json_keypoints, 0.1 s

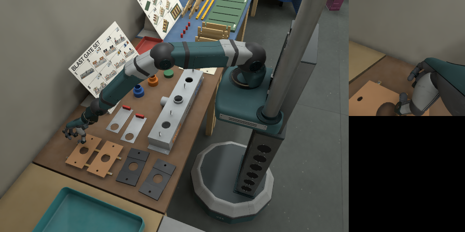R 716 428 860, 3 47 -88, 100 0 3, 21, tips 17 22 106, 17 72 108, 6 43 74. Base. Camera 22 829 1801, 26 -57 -78, -93 -37 -4
{"arm": {"points": [712.4, 371.6, 965.6, 695.6, 427.8, 859.0, 736.7, 427.7, 860.3], "thumb": [16.5, 21.9, 106.3], "index": [16.7, 72.4, 107.6], "middle": [6.1, 43.5, 74.4]}, "base": [0.0, 0.0, 0.000]}

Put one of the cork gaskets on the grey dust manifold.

{"arm": {"points": [708.8, 376.1, 969.1, 691.6, 432.8, 862.7, 732.8, 432.8, 864.0], "thumb": [16.6, 21.4, 105.7], "index": [16.7, 72.3, 108.3], "middle": [5.9, 43.5, 74.7]}}
